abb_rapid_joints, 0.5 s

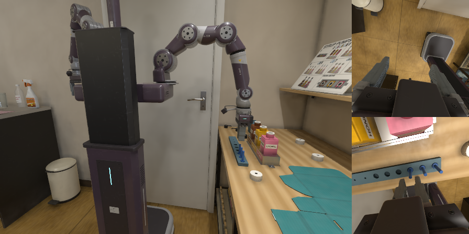R joints 91 47 33 86 0 14 -1, 54 -570 105, 0 0 -100, -100 0 0, 22. L joints 62 2 35 114 0 29 -61, 197 442 299, 0 0 -100, 0 -100 0, 94. Torso joints 835. Base. Camera -763 -400 394, 96 19 -23, 19 -98 -1
T_ROB_R: MoveAbsJ [90.9,47.0,32.5,86.0,0.4,14.3,-1.2], vmax, fine, tool0;
T_ROB_R: g_MoveTo 22.1;
T_ROB_L: MoveAbsJ [61.5,2.0,34.9,114.4,-0.1,28.7,-61.5], vmax, fine, tool0;
T_ROB_L: g_MoveTo 94.0;
Set_torso [835.1];
Set_base [0.0,0.0,0.0];

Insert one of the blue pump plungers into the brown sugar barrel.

T_ROB_R: MoveAbsJ [90.8,49.1,32.8,84.6,-0.3,13.4,-0.4], vmax, fine, tool0;
T_ROB_L: MoveAbsJ [61.5,2.0,34.9,114.4,-0.1,28.7,-61.4], vmax, fine, tool0;
Set_base [0.0,0.1,0.0];
